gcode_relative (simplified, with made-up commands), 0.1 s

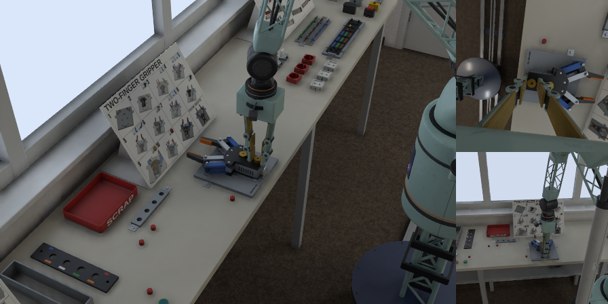R 563 250 890, 0 0 -100, 100 1 0, 30. Base. Camera -1 1554 2105, 35 -68 -65, -89 -46 0

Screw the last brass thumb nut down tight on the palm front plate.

G91 G1 X0.0 Y0.0 Z0.0 A0.0 B0.0 C8.7 S30.5
